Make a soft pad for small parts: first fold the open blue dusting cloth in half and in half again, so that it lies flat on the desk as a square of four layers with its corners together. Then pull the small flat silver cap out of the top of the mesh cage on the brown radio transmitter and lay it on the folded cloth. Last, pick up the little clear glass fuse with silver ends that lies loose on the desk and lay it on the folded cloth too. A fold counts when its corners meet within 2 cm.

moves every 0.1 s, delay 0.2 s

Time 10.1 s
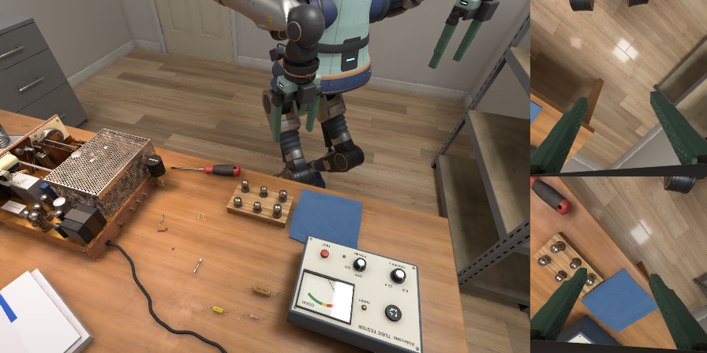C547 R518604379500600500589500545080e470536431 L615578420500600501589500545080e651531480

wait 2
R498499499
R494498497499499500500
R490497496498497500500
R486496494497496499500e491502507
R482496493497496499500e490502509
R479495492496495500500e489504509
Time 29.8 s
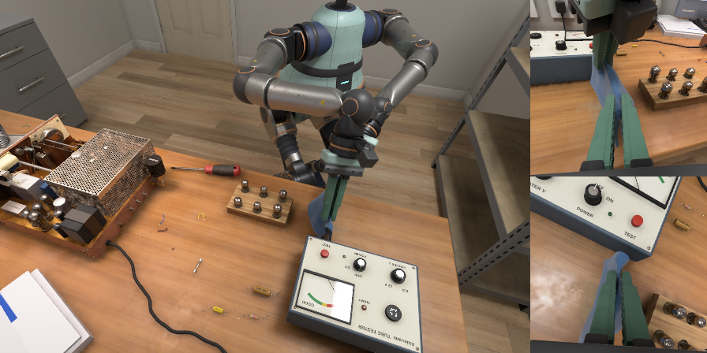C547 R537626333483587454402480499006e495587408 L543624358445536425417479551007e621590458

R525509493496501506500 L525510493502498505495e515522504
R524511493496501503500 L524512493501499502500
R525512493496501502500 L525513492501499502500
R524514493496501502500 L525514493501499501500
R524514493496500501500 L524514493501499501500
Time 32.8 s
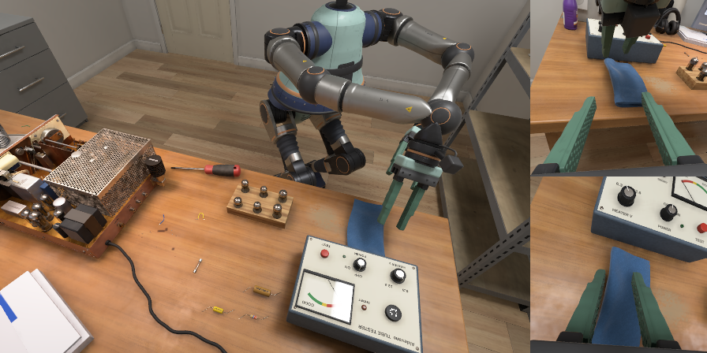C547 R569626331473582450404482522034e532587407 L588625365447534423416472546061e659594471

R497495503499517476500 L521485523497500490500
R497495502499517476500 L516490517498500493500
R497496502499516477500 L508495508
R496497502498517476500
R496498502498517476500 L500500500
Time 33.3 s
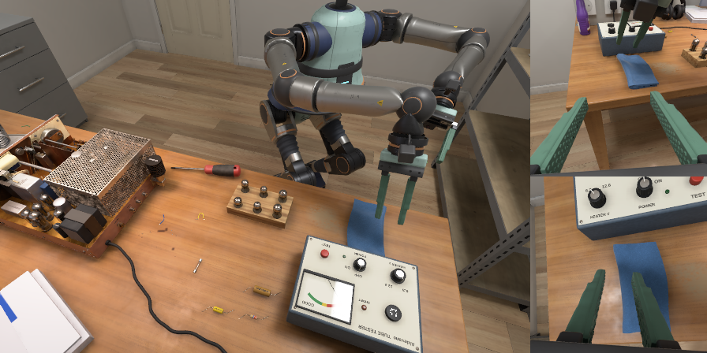C547 R568623332497588452418525551034e516588405 L601618379454539420412492547080e672588483

R497497502500516478504
R497497503506518481500
R497499504513519486508
R498500504516520488500
R498499504517520489505
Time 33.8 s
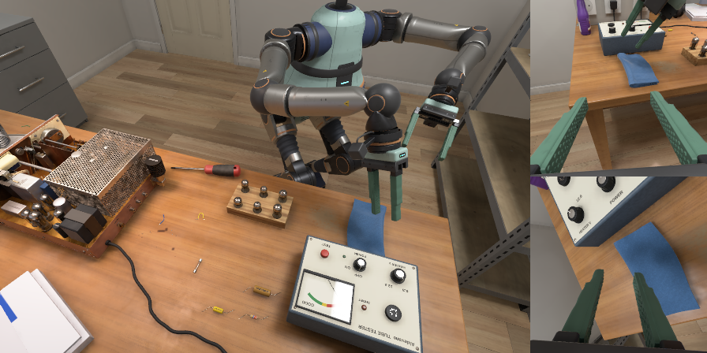C547 R566622334517585450455552573038e503594406 L601617379454539420412492547080e673588483

R497500504518520489500
R498500505518520489504
R498501505518520489500
R498501505518520489504
R498501504517519490500
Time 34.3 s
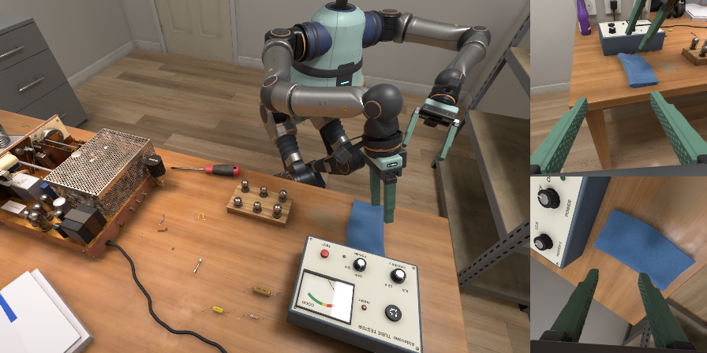C547 R565622336522593472498529596051e510591405 L601617379454539420412492547080e673588483

R498501503515516492500
R499501502509509495500
hold
hold
R501508501
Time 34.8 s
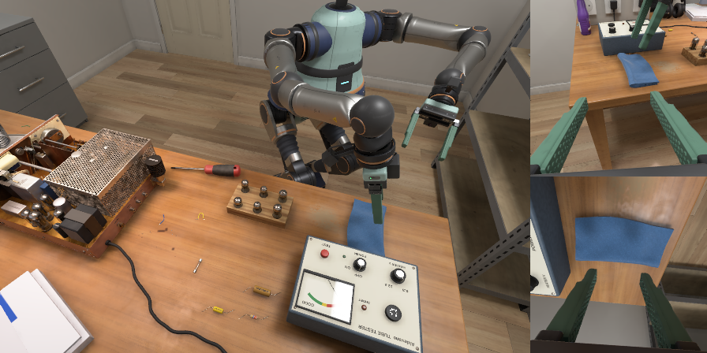C547 R564622338532594490530500595055e516589405 L601617379454539420412492547080e673588483

R501517502500500502500
R501523502500500502500
R502524501500500502500e494511501
R501523501
R501520501
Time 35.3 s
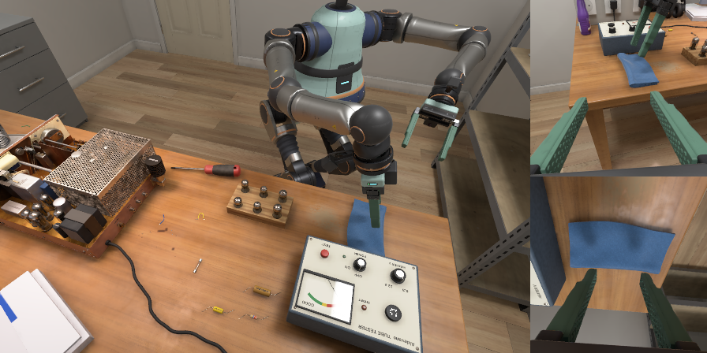C547 R564628339531595490530500595055e514593405 L601617379454539420412492547080e673588483

R501516500
R500514500
R500508500
hold
hold
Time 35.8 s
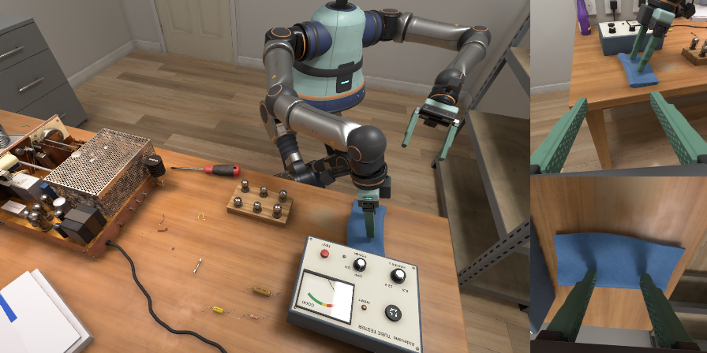C547 R565639339529595490530500595055e512598405 L601617379454539420412492547080e673588483

R500500500
R500502500
R500505500
R500506500
R500505500
R500505500
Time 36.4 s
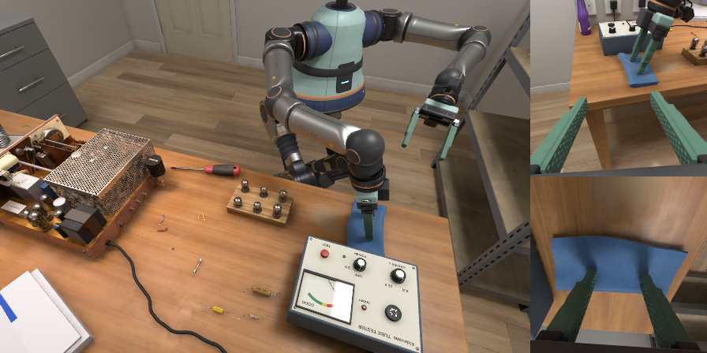C547 R565641339529595490530500595055e512599405 L601617379454539420412492547080e673588483

R500506500
R500500500
hold
hold
hold
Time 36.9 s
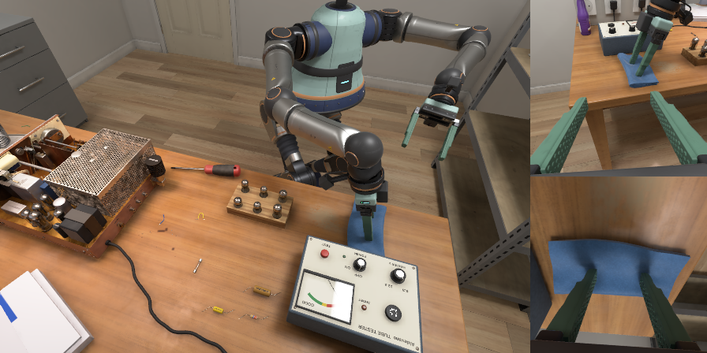C547 R565642339530595490530500595055e512599405 L601617379454539420412492547080e673588483

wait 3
R500502500
R500503500500500500490
R499503500500500500490
R499504500500500500490
R499504499500500500490
R500504499500500501490
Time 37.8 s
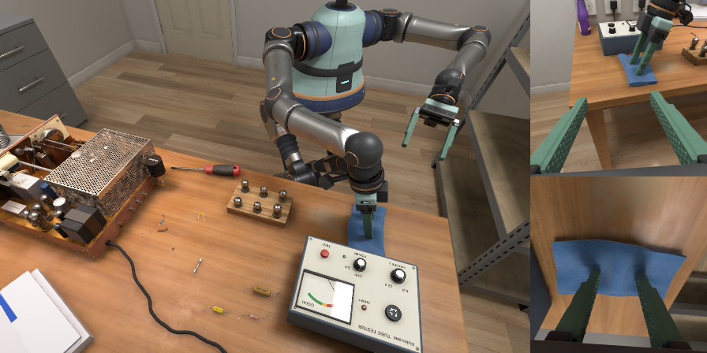C547 R565642339530595490530500595043e512600405 L601617379454539420412492547080e673588483

R500505500500500501490
R500505500500500500490
R499505499500500500490
R499505499501500501490
R499505500501500501491
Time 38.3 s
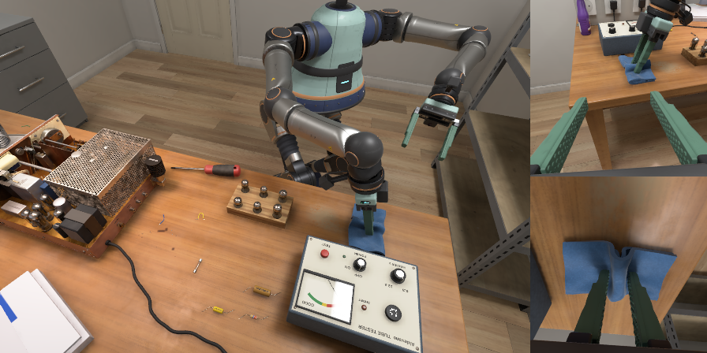C547 R565642339530595490530501595020e512600405 L601617379454539420412492547080e673588483

R499505500500500500492
R499505500500500500495
R499506500501500501495
R499506500501500501495
hold
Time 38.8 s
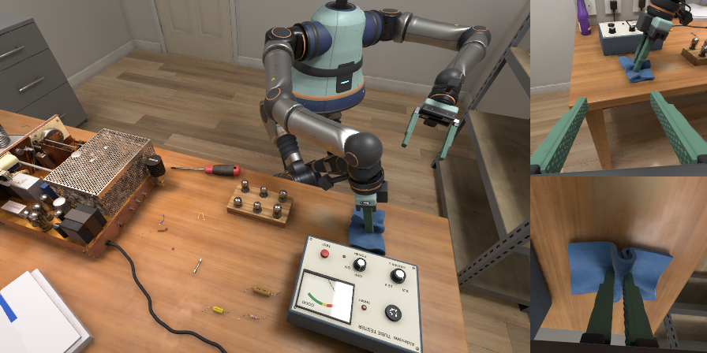C547 R565642339530595490530501595010e512600405 L601617379454539420412492547080e673588483

hold
R498493497499501501500
R496485493497501502500
R496477489495500502500
R496472486493500502500
R494473481491500503500
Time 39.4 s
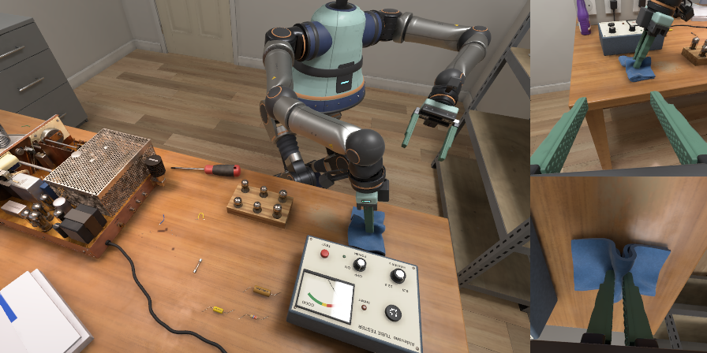C547 R564639337528595488530503595009e513598405 L601617379454540420412492547080e673588483

R493478477489500504500
R493482478490500503500
R494486481491500502500
R497493489
R499498496
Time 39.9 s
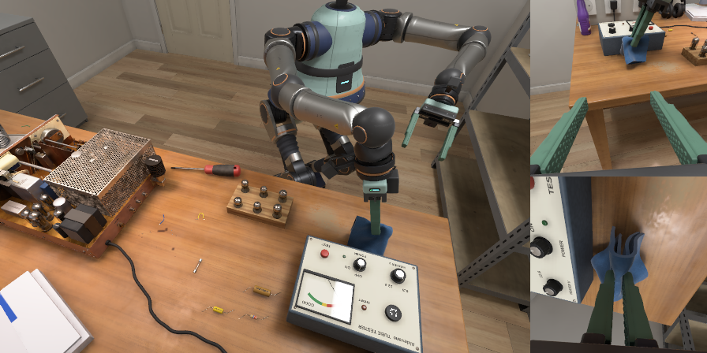C547 R561626327523593473529519594009e516589405 L601617379454539420412492547080e673588483

R500499499499501501500
hold
R500500500500500500500
hold
R500500500
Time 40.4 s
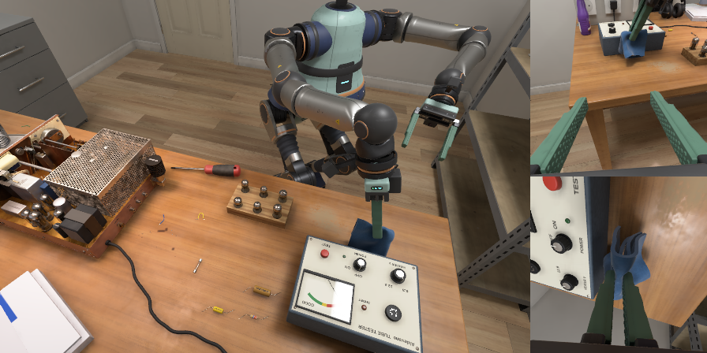C547 R560624324522592469530524592009e517588405 L601617379454539420412492547080e673588483

hold
hold
R500501500499500500500
R501505503495500501500
R503510508490500503500
R504512513489500503500
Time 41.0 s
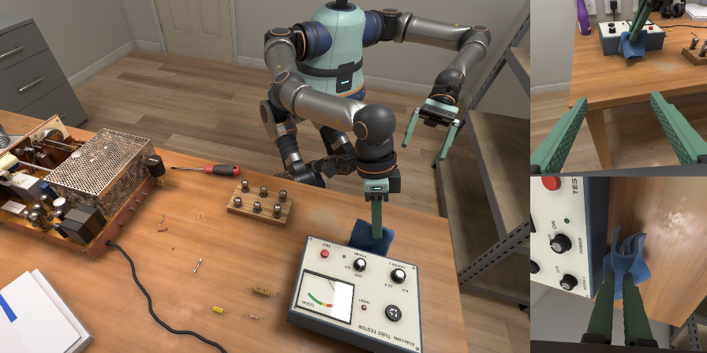C547 R560625325522592468529525592009e516589405 L601617379454539420412492547080e673588483

R506511516489499503500
R507508519492499502500
R508506523495499501500
R507505524495500501500e485504503
R507506523494500502500
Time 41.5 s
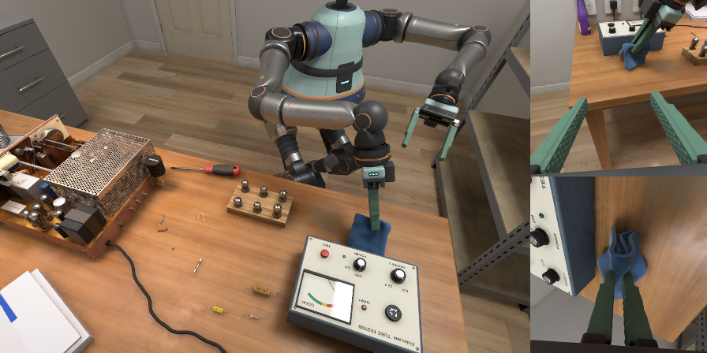C547 R563630333518586452527543586009e501599406 L601617379454539420412492547080e673588483

R507508522494500502500
R507510522494500502500
R507511522494500502500
R507510520494500502500
R505511518495500502500
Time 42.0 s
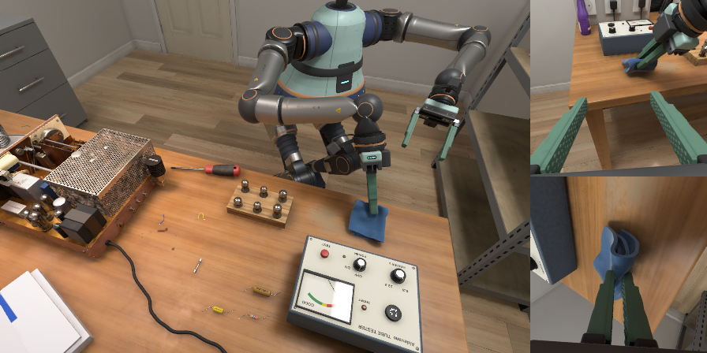C547 R567634346515580442526553581009e495603408 L601617379454539420412492547080e673588483

R504509515
R503506509499500501500
hold
hold
hold
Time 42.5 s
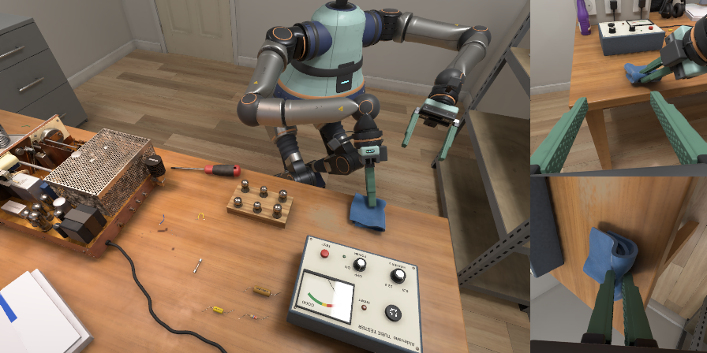C547 R569639354513577437524559577009e494606409 L601617379454539420412492547080e673588483

R500500501494500502500
R500501502487500504500
R500501502485500505500
R500501501485500505500
R500501501485500504500
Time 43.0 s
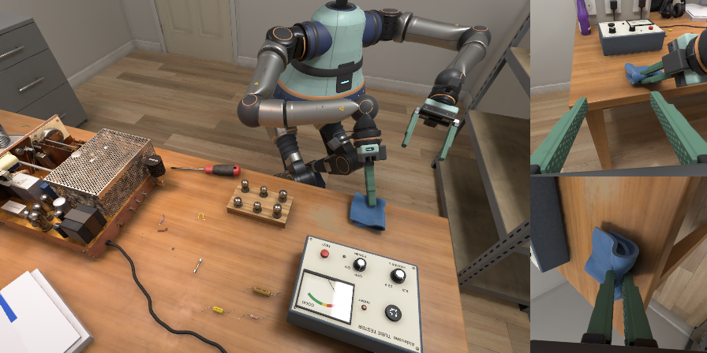C547 R569639354510569429521568570009e494607409 L601617379454539420412492547080e673588483

R500501502486501504500
R501501502492501503500
R501500500497500501500
hold
hold
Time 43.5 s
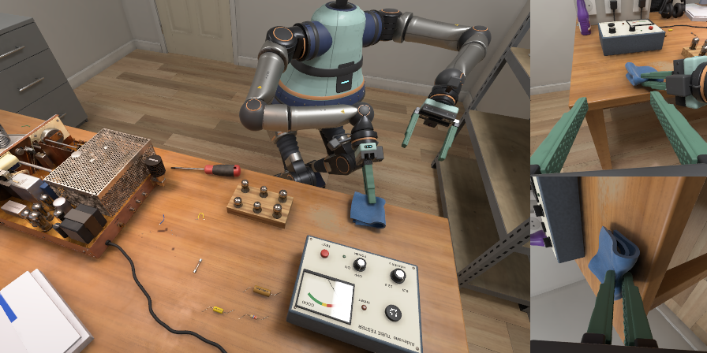C547 R570639355506553416517583553009e495611410 L601617379454539420412492547080e673588483

R500498501504500499511
R500496501508500498522
R500496501509500497500
R500497501509500497521
R500497500509500497500
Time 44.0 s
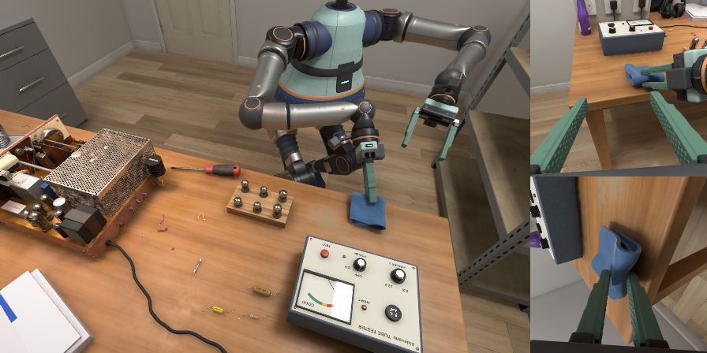C547 R570638355507559420518578559026e494609410 L601617379454539420412492547080e673588483

R501496502509500497500
R503493507509500497500
R503489513510499497500
R501485514513500496500
R498481512515500496500
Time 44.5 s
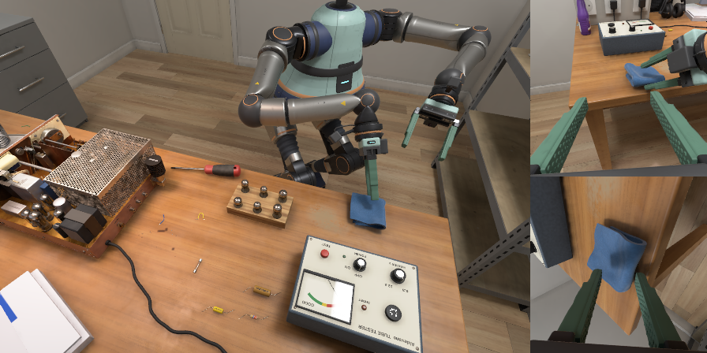C547 R570635357511572431523566572042e494607409 L601617379454539420412492547080e673588483

R497481511515500496500
R496483509512500496500e497488499
R498489506508500498500
R499496502
hold
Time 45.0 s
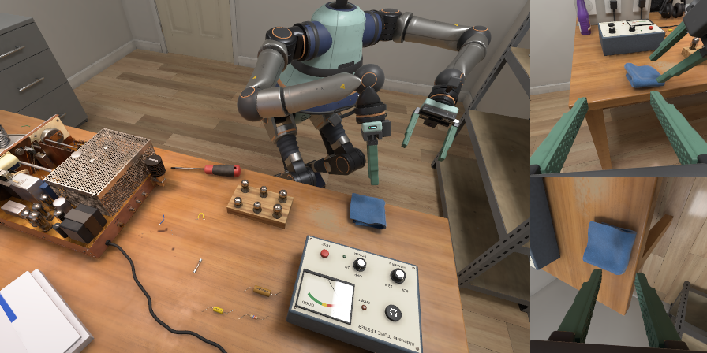C547 R569626363517585450527545585042e494601408 L601617379454539420412492547080e673588483

hold
R497501491503500498493
R494502481508500497482
R491503472512500496500
R490504468514500495482
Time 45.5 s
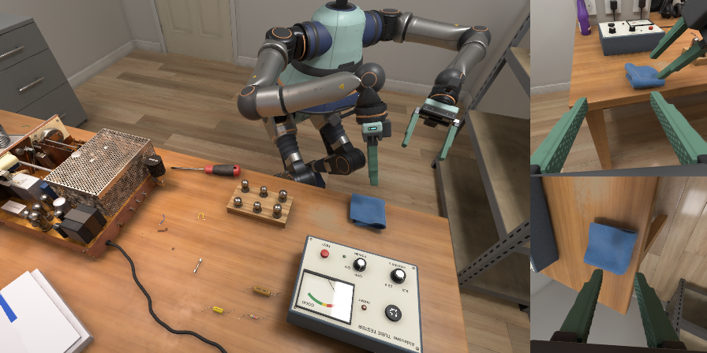C547 R568626361518587455528540587035e494600408 L601617379454539420412492547080e673588483

R489506466514500495500
R489508466513500496491
R490510470512500496500
R491511474511500496500
R493513479508500497495
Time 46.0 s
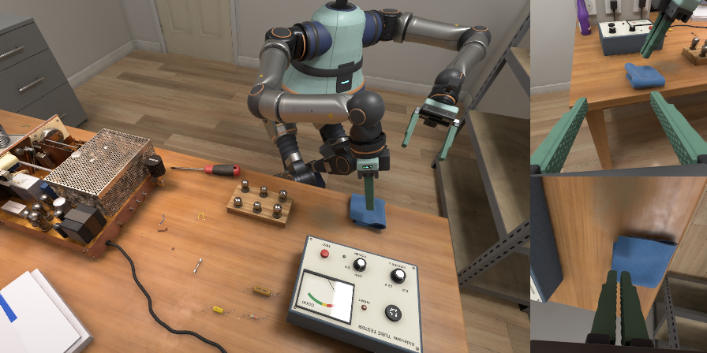C547 R562629343526594479530513595003e501598406 L601617379454540420412492547080e673588483

R496517486505500499500
R497521493503500500500
R499522498
R500519502
R501510505
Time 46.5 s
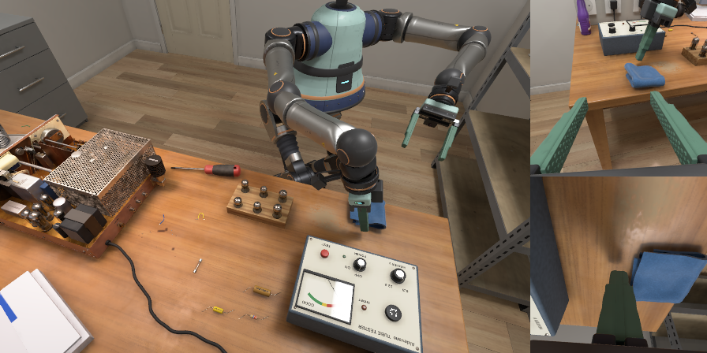C547 R560638335530595491530500596000e514595405 L601617379454539420412492547080e673588483

R503503507
R502501506
R501501505
R501500505
R501499504
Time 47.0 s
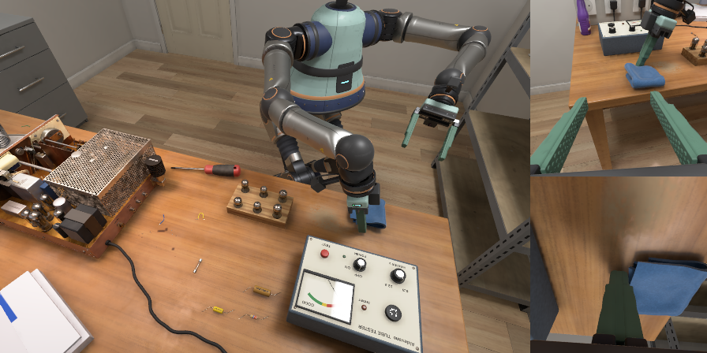C547 R560642338530595490530500595000e510600405 L601617379454539420412492547080e673588483

hold
R501500501
hold
hold
L490507497497500501490
L479516493494500501474
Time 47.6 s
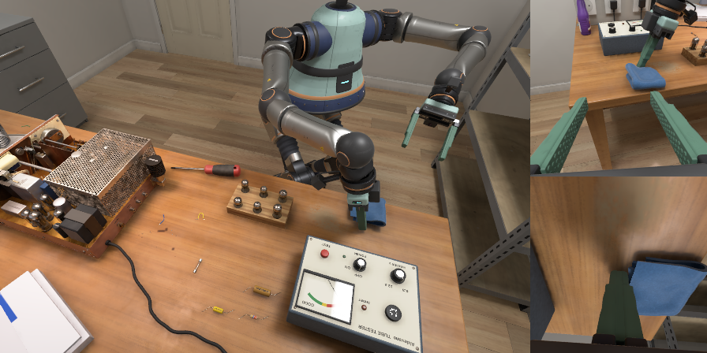C547 R561642340530595491530500595000e508601406 L601617379454539420412492547080e673588483

L469523489492500501500
L465526487491499502468
L463527487490499502500
L462527488489500502472e459567496
L465525488490500502500e452566503
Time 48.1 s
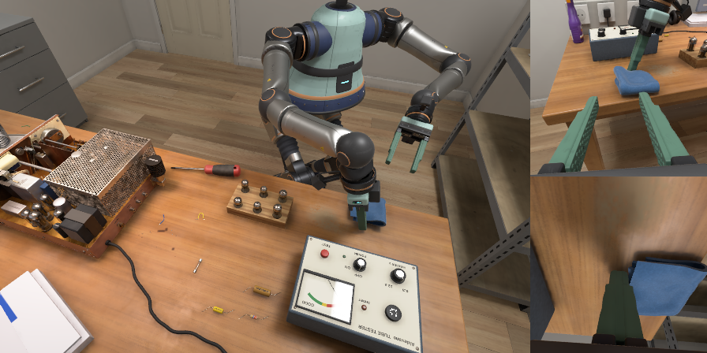C547 R561642340530595491530500595000e508601406 L587628374454528416412496547047e665607478

L469524487491500502488e445562508
L479518486494499501500e455538505
L487513486e469516499
L493506487e482503495
L496503489e489499495
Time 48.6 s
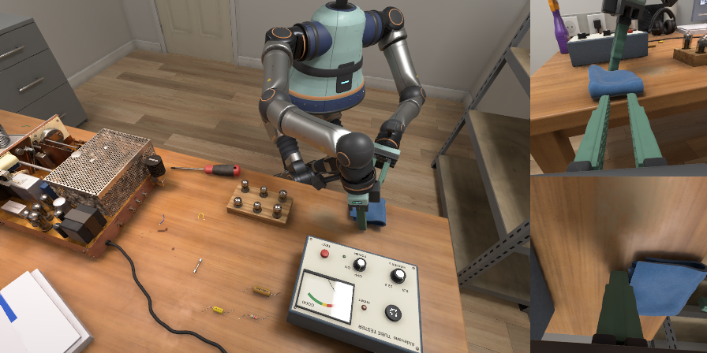C547 R561642340530595491530500595000e508601406 L571640367453514413412500547022e641638478

L497501492
L498500494
L498499494
L498500493e493498497
L498500493e492499497
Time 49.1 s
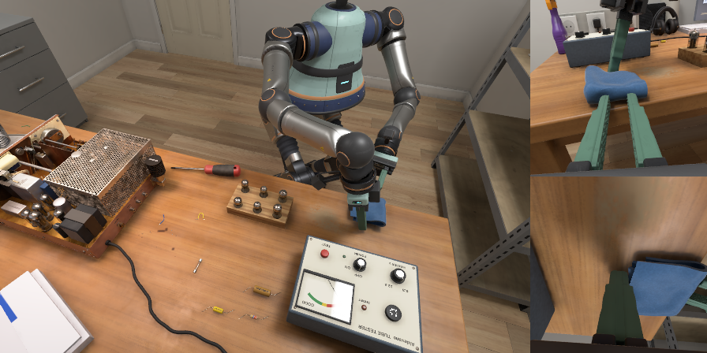C547 R561642340530595491530500595000e508601406 L569641362454514413412500547022e634637476

L498500494e493498497
hold
hold
hold
L501501503
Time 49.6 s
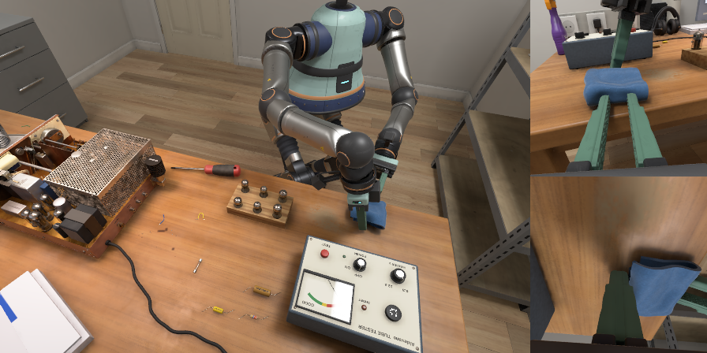C547 R561642340530595491530500595000e508601406 L568641359454514413412500547022e631636474

L502501506
L503500508e501510508
L503500507e500510508
L502501507e500509508
L502500507e500507507
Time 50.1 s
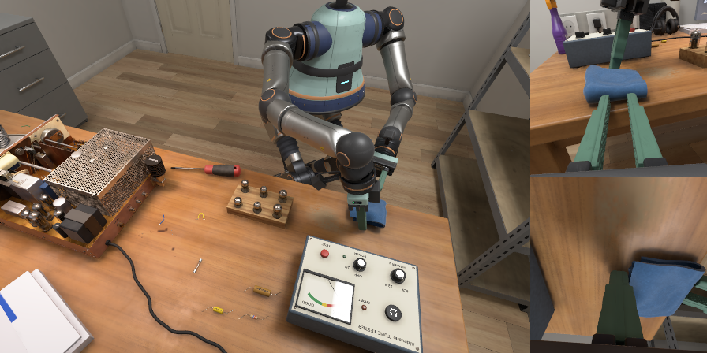C547 R561642340530595491530500595000e508601406 L569641362453514413412500547022e632639476

L501500505
hold
hold
hold
R497501499 L499500496
R495501499 L498500493
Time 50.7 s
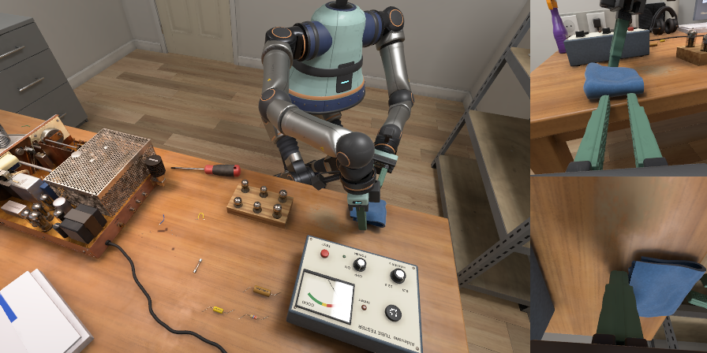C547 R561642340530595491530500595000e508601406 L570641364454514413412500547022e632642479

R494501500 L497499492
R495500502 L498499492
R496500503 L498500494
R497500503 L499500497
R498500503 L499500498
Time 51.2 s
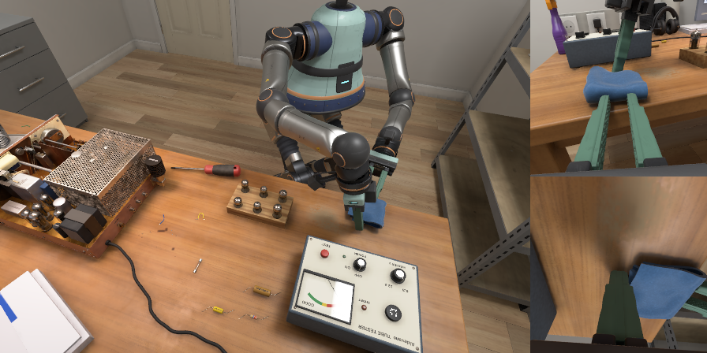C547 R559642340530595491530500596000e506601406 L569641361454514413412500547022e631639476

R498500502
R497500502 L499500499
R497500503 L500500498
hold
hold
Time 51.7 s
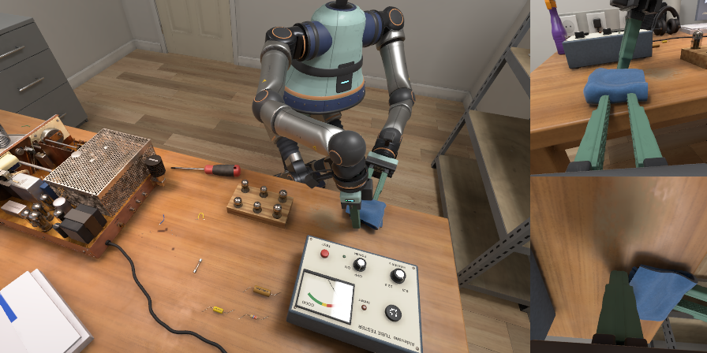C547 R557642341530595491530500595000e504602406 L569641360453514413412500547022e630638475

hold
L501500503
L502500506
L503500508
L502500508
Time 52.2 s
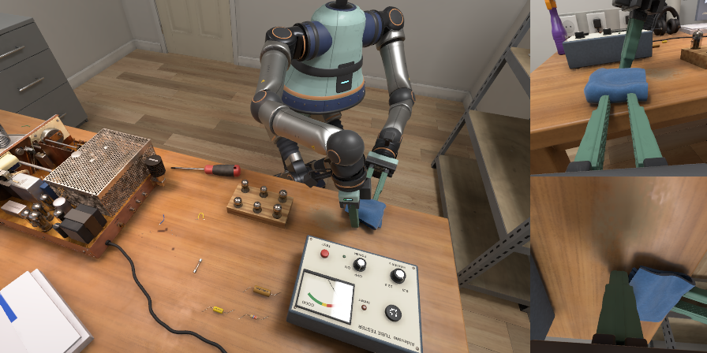C547 R557643342530595491530500595000e503602406 L569641360454514413412500547022e630638475

L502500507
R500500499 L502500506
R498499496 L501500504
R497496494
R496490495
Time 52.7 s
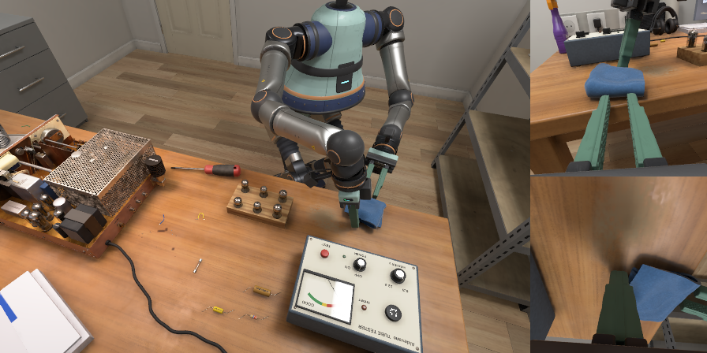C547 R557642341530595491530500595000e503602406 L570641364454514413412500547022e632642479

R496485496
R495482497 L500500500
R496482499
R497489500
hold
